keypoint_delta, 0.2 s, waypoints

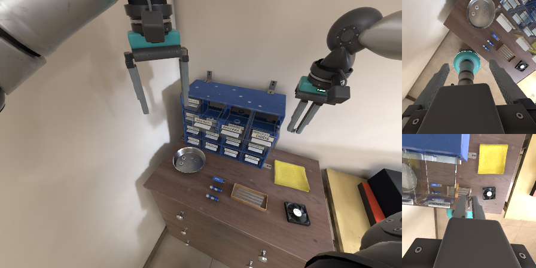R 266 272 329, 1 100 6, 92 2 -39, 12. L -79 177 299, 0 100 0, 93 0 36, 80. Camera 586, 0 67 74, 100 0 0

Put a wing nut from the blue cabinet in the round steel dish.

R512517474494500480472501489 L499500500
